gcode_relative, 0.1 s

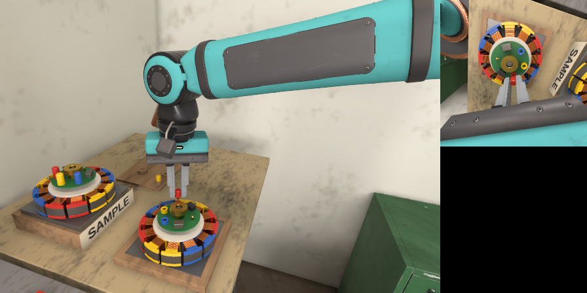R 512 43 107, 0 0 -100, 71 70 0, 12. Base. Camera 215 364 408, 49 -77 -42, -83 -56 6

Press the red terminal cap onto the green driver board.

G91 G1 X0.0 Y0.2 Z-0.5 A0.0 B0.0 C0.0 S0.0
